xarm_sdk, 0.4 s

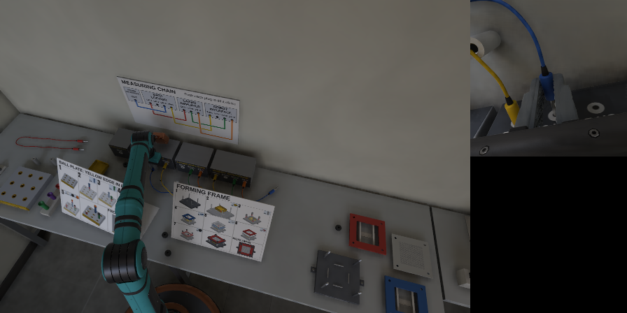R 761 68 56, 0 0 -100, 28 96 0, 14. Base. Camera -17 -307 1268, 57 -3 -82, -3 -100 1
arm.set_servo_cartesian([761.3, 67.5, 55.6, 180.0, 0.1, 163.5])
arm.set_gripper_position(105)
base.move(0.0, 0.0, 0.0)

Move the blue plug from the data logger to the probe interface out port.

arm.set_servo_cartesian([752.4, 69.8, 56.2, 179.9, 0.1, 163.5])
arm.set_gripper_position(2)
base.move(0.1, 0.2, 0.0)
